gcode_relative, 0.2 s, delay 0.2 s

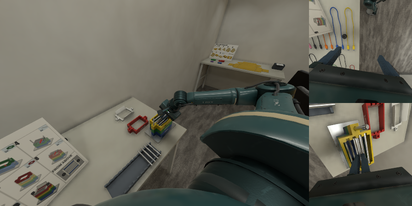R 436 -363 125, 45 5 -89, 87 20 45, 7. L 131 459 227, 0 0 -100, -100 0 0, 110. Base. Head -36 37. Camera 99 -51 581, 64 -47 -61, -59 -81 0

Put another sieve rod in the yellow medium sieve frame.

T1 G91 G1 X-1.0 Y1.3 Z-2.6 A0.8 B-0.2 C0.5 S0.0
